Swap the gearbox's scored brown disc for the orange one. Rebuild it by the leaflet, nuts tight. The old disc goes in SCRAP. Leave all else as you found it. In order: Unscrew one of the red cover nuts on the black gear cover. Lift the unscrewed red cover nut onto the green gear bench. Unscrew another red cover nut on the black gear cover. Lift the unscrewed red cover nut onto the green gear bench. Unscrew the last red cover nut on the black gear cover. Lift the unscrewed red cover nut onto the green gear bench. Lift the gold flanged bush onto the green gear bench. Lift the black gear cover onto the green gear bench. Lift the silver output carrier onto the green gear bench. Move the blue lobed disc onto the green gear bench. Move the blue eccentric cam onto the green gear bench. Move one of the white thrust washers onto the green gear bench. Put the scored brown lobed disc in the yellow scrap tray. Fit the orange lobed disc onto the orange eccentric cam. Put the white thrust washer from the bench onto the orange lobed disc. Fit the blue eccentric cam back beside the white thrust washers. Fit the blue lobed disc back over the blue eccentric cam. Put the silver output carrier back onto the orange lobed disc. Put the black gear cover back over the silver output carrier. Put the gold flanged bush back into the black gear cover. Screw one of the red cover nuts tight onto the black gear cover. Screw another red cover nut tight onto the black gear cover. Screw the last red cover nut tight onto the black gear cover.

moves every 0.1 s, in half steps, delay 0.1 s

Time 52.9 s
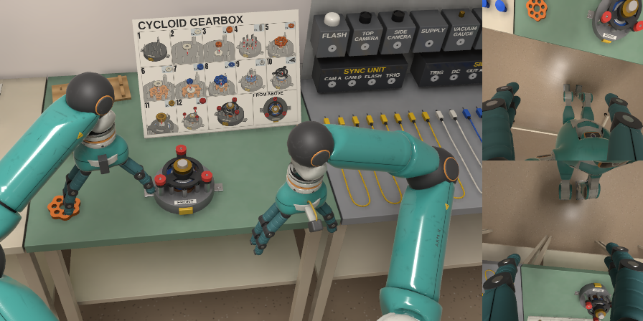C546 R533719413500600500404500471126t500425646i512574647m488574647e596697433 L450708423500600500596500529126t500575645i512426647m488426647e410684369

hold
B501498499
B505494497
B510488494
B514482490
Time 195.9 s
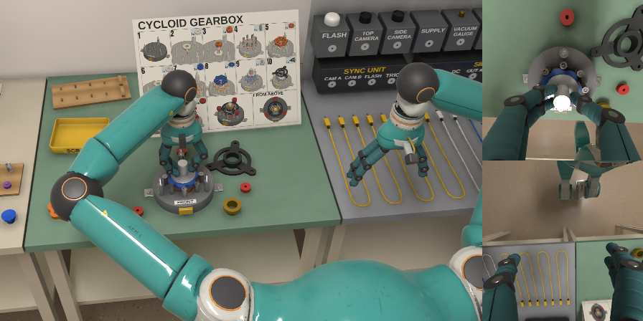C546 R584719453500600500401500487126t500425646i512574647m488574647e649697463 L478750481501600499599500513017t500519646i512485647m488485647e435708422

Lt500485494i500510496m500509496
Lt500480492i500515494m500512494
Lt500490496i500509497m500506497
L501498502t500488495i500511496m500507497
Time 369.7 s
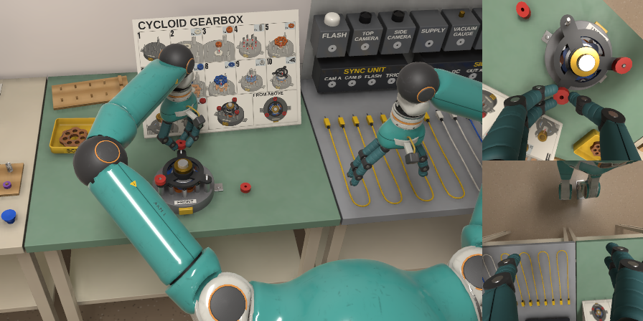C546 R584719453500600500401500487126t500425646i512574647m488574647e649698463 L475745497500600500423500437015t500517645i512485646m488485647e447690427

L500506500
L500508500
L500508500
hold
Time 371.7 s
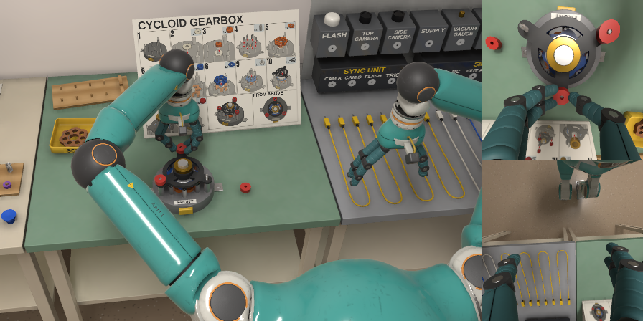C546 R584719453500600500401500487126t500425646i512574647m488574647e649697463 L475748497500600500400500496015t500517645i512485646m488485646e445693428

L499502503500610500500
L499502503500610500500e496510501
L499500503501610502500
L499502503501610502500
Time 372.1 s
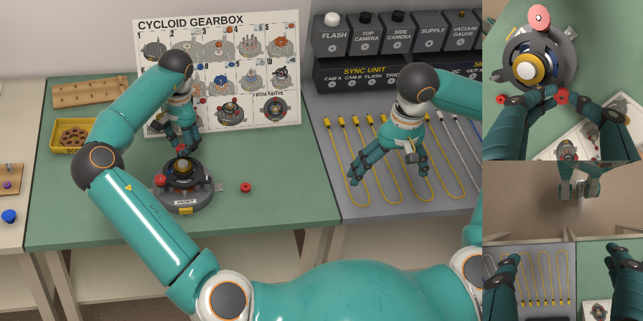C546 R584719453500600500401500487126t500425646i512574647m488574647e649697463 L475748497500600500430500572015t500517645i512485646m488485646e444695428

L501502502501608502500e499506503
L501502502501608502500
L501502502500610500500
L501502502498610501500
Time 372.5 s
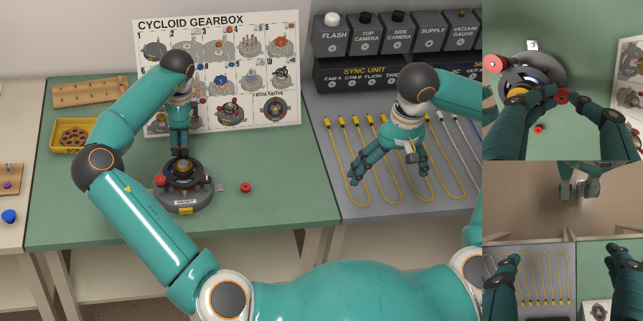C546 R584719453500600500401500487126t500425646i512574647m488574647e649698463 L475748497500600500506500600015t500517645i512485646m488485646e444697429

L501502502501610502500e500506504
L501500502500610500500
L501500502500610500500
L501502502500610500500e498504501
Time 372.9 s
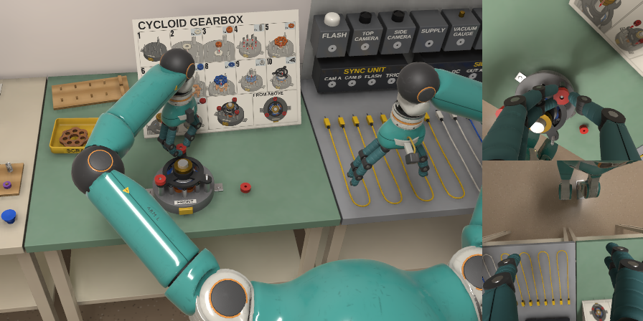C546 R584719453500600500401500487126t500425646i512574647m488574647e649697463 L475748497500600499578501562015t500517645i512485646m488485646e444699430

L500502500500610500500
L502500499500610500500
L500502500500608500500
L500502500500608500500
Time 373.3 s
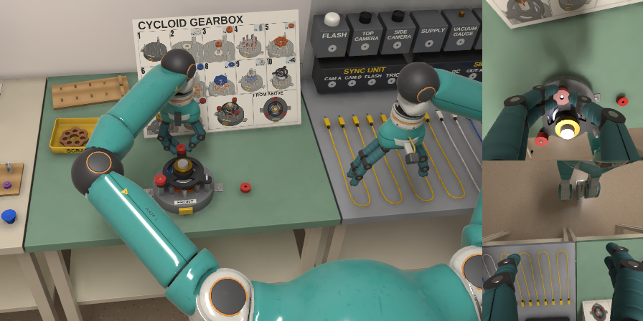C546 R584719453500600500401500487126t500425646i512574647m488574647e649697463 L476749497500600500597500474015t500517645i512486646m488485646e443702431

L500502500500610500500e499506503
L500502500500610500500
L500500500500610500500
L500500500498610501500e501502502
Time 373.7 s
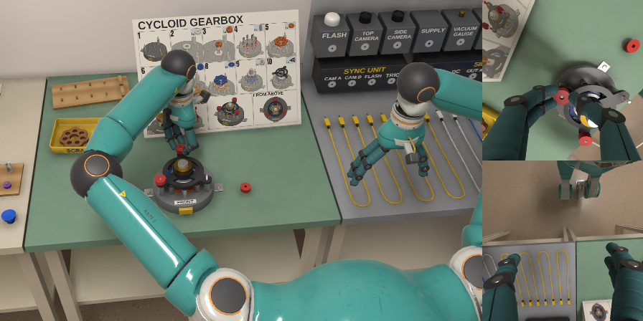C546 R584719453500600500401500487126t500425646i512574647m488574647e649697463 L476749497500600500555501416015t500517645i512486646m488485646e443703431

L500502500498610501500
L500502500500602500500
L498500501500564500500i500518492m500521490
hold
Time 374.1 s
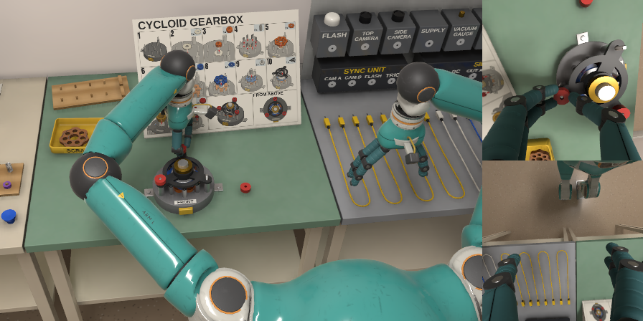C546 R584719453500600500401500487126t500425646i512574647m488574647e649697463 L475749496500600501482501402015t500517645i512486646m488485646e442704431

L500502500
L500502500500500500500
hold
Lt500482492i500514495m500516493
L498500501502496499500t500494498i500505499m500506498
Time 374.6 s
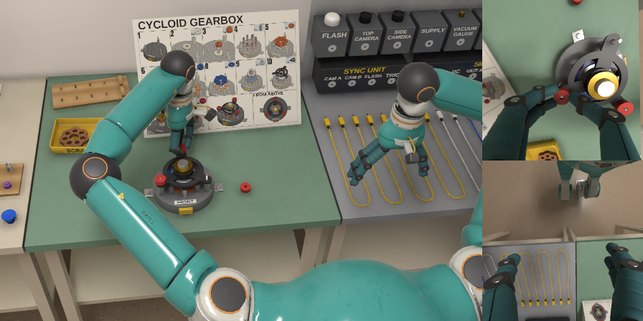C546 R584719453500600500401500487126t500425646i512574647m488574647e649697463 L475749496500600501477500403015t500517645i512486646m488485646e442705431

L497498499506486498500t500501500i500499500m500499500
L499498498506452498500t500502500i500498500m500498500
L500500500502416499500t500503500i500497500m500497500e503486497
L501500502500396500500
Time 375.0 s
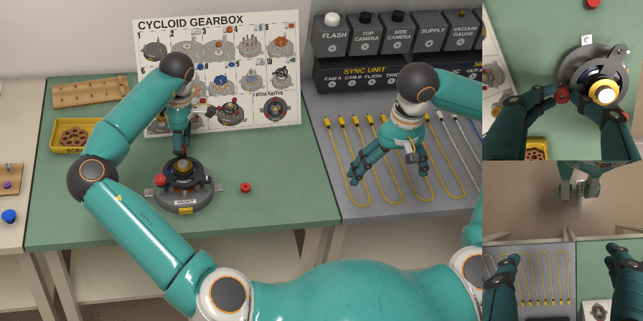C546 R584719453500600500401500487126t500425646i512574647m488574647e649697463 L475748496500600503503503400020t500520645i512483646m488482647e441705429

L503498501500388500500
L503498501500386500500i500498500m500498500
L503498501502386499500i500498500m500498500
L501500502502384499500i500498500m500498500e508488503
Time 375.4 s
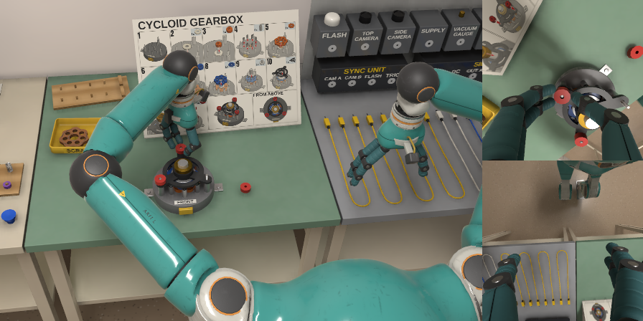C546 R584719453500600500401500487126t500425646i512574647m488574647e649697463 L476748497497600502577503436023t500522645i512481647m488481646e442702430

L501500502500384500500i500498500
L501500502500386500500t500501500
L501502502500386500500
L499500503500384500500e509486501
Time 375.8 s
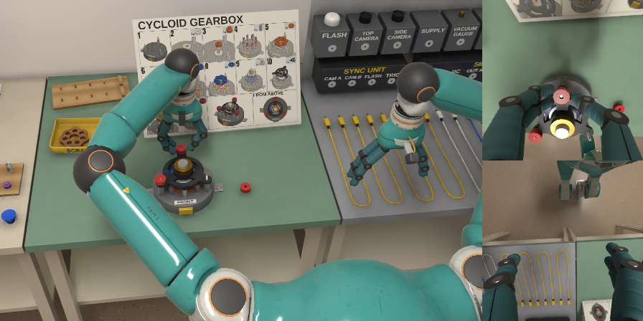C546 R584719453500600500401500487126t500425646i512574647m488574647e649697463 L476748497496600499598504518025t500522645i512479647m488479646e444701431

L499500503500384500500
L498498501503384501500
L498500501502386499500
L498500501500386500500
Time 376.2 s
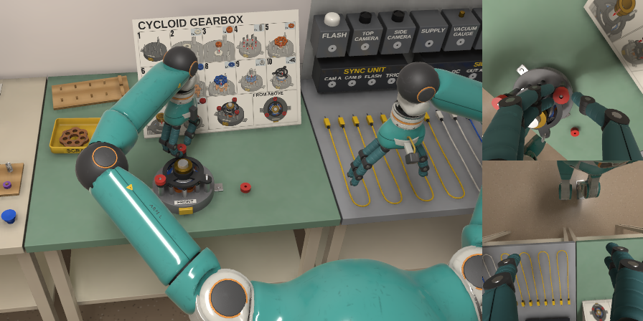C546 R584719453500600500401500487126t500425646i512574647m488574647e649697463 L476748497498600497548504587026t500522645i512479647m488479646e445699431

L498500501500384500500e503490497
L498500501500384500500
L497500499500386500500
L497500499500386500500e498488490
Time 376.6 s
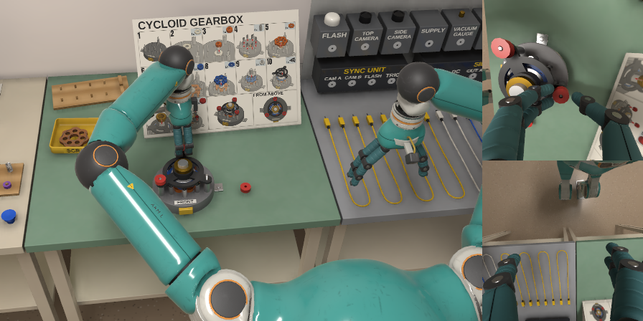C546 R584719453500600500401500487126t500425646i512574647m488574647e649697463 L475748497501600496464504593026t500522645i512479647m488479646e446697431

L497500499502384499500
L499500498502384499500
L499502496500386500500
L499500498500386500500e500486489
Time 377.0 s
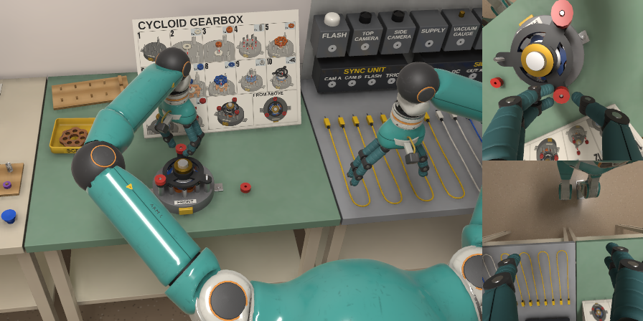C546 R584719453500600500401500487126t500425646i512574647m488574647e649697463 L475748497503600499405503532026t500522645i512479647m488479646e445695429

L501500497500384500500
L501500497500384500500
L499502498502394499500
L500500500502434499500
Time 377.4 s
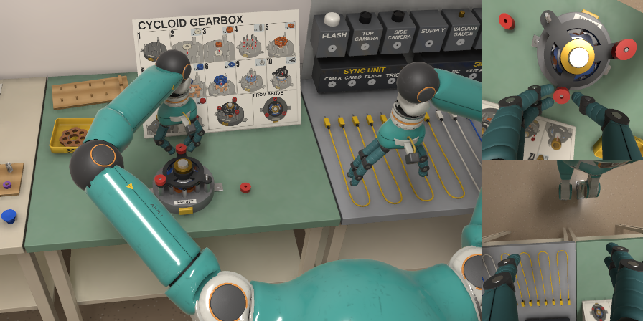C546 R584719453500600500401500487126t500425646i512574647m488574647e649697463 L475748497502600502414503448026t500522645i512479647m488479646e445693427

L500500500499476498500
hold
hold
L502502499500504500500t500496500i500505500m500505500
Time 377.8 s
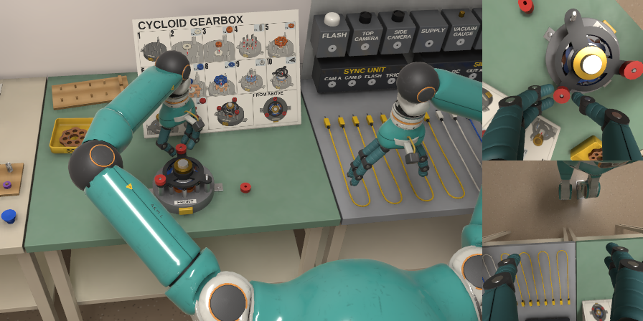C546 R584719453500600500401500487126t500425646i512574647m488574647e649697463 L475748497503600502426503432026t500522645i512479647m488479646e445692426

L502502499500506500500
L500500500500508500500i500505500
L498500501500508500500t500501500i500505500m500505500
L498500501500510500500t500498499i500502499m500502499
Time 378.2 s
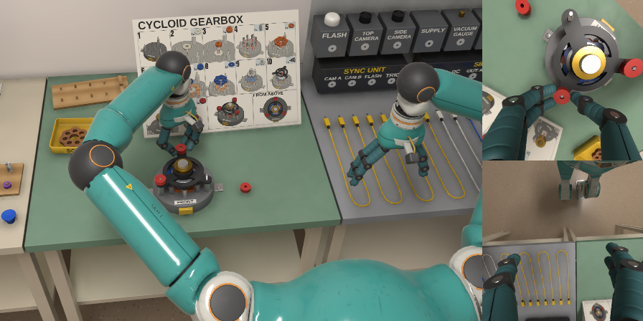C546 R584719453500600500401500487126t500425646i512574647m488574647e649697463 L475749497503600502423504436020t500520645i512483647m488483647e444693426

L500500500500518500500t500491497i500507498m500506498
L498500501501546502500t500485495i500510496m500509496e503498501
L498500501501576502500t500484494i500512495m500511496
L500500500498598501500t500487496i500511496m500510497
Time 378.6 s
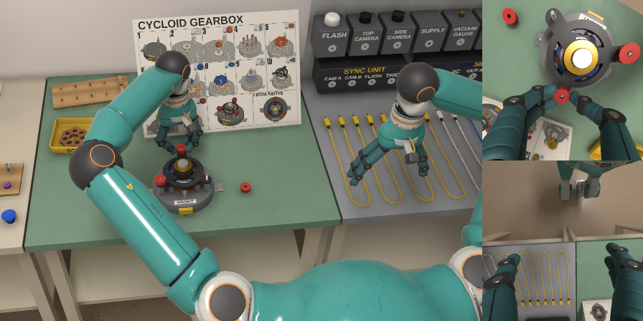C546 R584719453500600500401500487126t500425646i512574647m488574647e649697463 L475749497503600502409503458016t500518645i512483647m488485646e445693426

L501500502498612501500
L501500502500616500500t500487495i500512496m500510496
L501500502500616500500t500486494i500513495m500511496e504506509
L501500502498616501500
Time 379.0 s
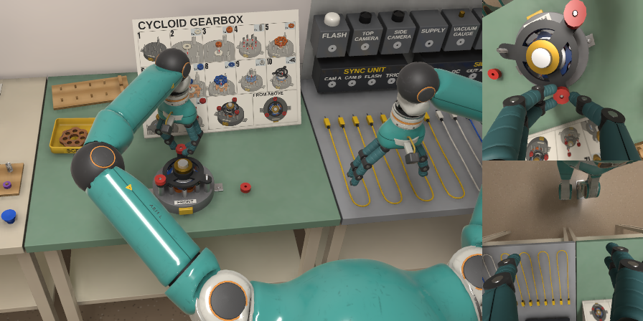C546 R584719453500600500401500487126t500425646i512574647m488574647e649697463 L475749497503600499408504540016t500517645i512484646m488485646e445695428

L501500502500616500500
L500500500500616500500
L500498500500618500500e502506506
L501500502500618500500
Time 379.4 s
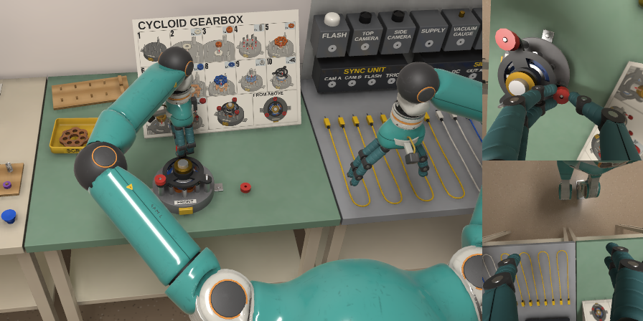C546 R584719453500600500401500487126t500425646i512574647m488574647e649697463 L475749497501600496473504596016t500517645i512484646m488485646e445697431

L500500500501616502500
L500500500501616502500e501500502
L500500500500616500500
L500498500500616500500
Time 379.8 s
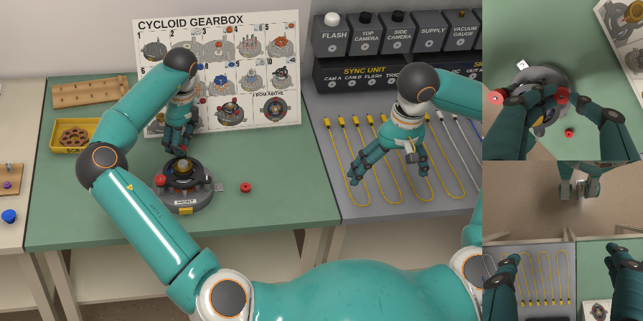C546 R584719453500600500401500487126t500425646i512574647m488574647e649697463 L476749497498600497557504582016t500517645i512484646m488485646e445698431

L500500500500616500500
L500500500500616500500
L500498500500616500500e494504496
L498498501500616500500
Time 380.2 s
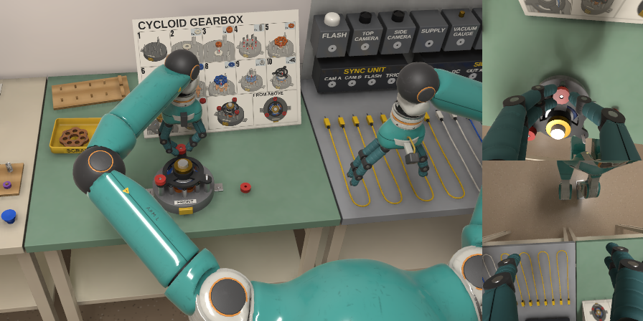C546 R584719453500600500401500487126t500425646i512574647m488574647e649697463 L476749497496600499600504508016t500517645i512484646m488485646e444701431

L498500501500616500500
L498500501500616500500
L500498500500618500500e493504494
L500498500500618500500
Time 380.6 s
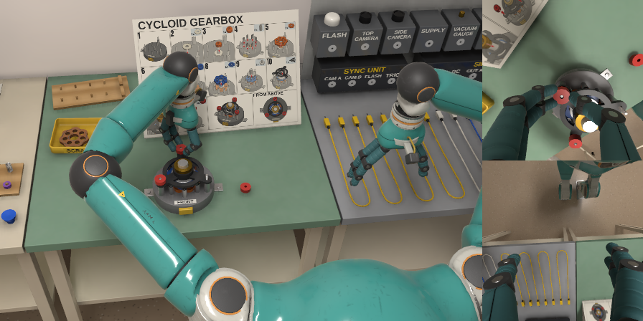C546 R584719453500600500401500487126t500425646i512574647m488574647e649697463 L475749496497600502569503428016t500518645i512484646m488485646e442703430

L498498501500616500500
L498500501500616500500
L498500501500608500500e497504499
L500498500500568500500
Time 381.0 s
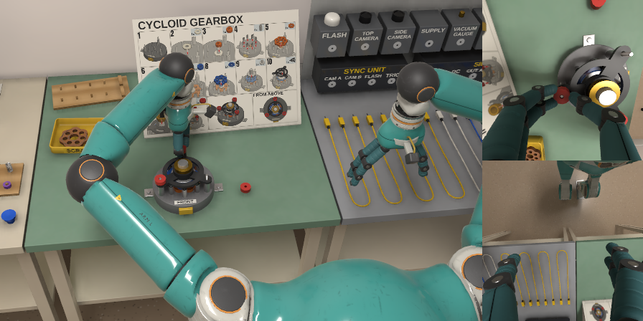C546 R584719453500600500401500487126t500425646i512574647m488574647e649698463 L475749496501600503480503402016t500517645i512484646m488485646e441705429

L500498500500524500500
hold
Lt500488495i500511496m500509496
hold
Lm500509497
L502498499
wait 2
L502496499500496500500t500494498i500506498m500505498
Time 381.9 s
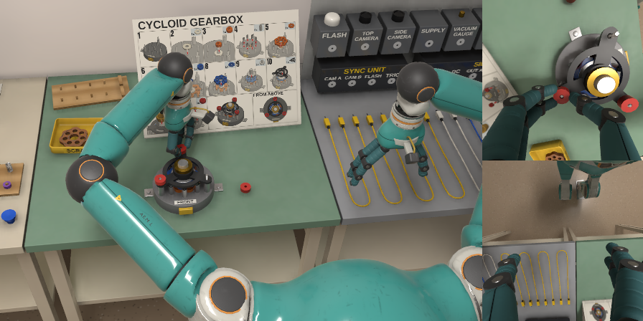C546 R584719453500600500401500487126t500425646i512574647m488574647e649698463 L475749496501600503470503405016t500518645i512484646m488485646e441705429

L502496499500486500500t500499500i500501500m500500499
L502496499500454500500t500502500i500498500m500499500
L502496499500418500500t500502500i500497500m500497500
L502498499500396500500t500503500i500497500e504490500
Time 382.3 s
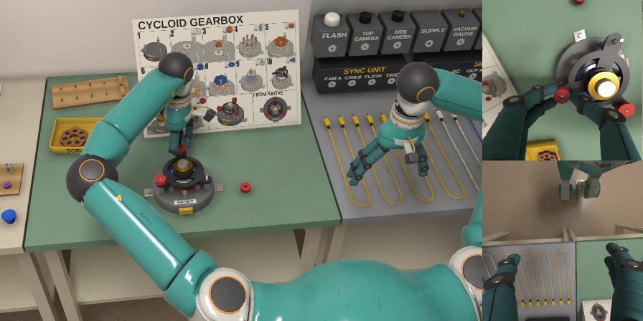C546 R584719453500600500401500487126t500425646i512574647m488574647e649698463 L475749496500600503486503401019t500519646i512483647m488483646e441704429

L503500501500386500500
L503498501502382499500t500500499m500499500
L501500502502382499500e507488502
L501500502500384500500t500499500
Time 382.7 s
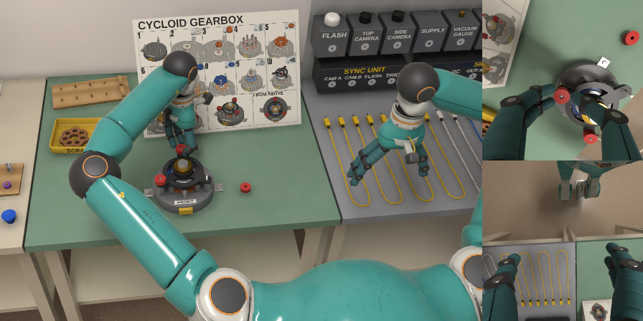C546 R584719453500600500401500487126t500425646i512574647m488574647e649697463 L476748496498600502564503423024t500522645i512480647m488481647e442703430

L501500502500384500500t500501501i500499500m500498500
L499500503500382500500
L499500503502382499500e508488503
L501500502502384499500
